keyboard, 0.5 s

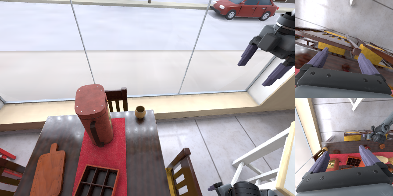R 357 233 350, 0 100 0, 27 0 -96, 94. L 358 718 59, 0 100 0, 27 0 -96, 94. Base. Camera 1700, 5 74 68, 100 -7 0

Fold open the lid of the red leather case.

B -34 -104 14.1
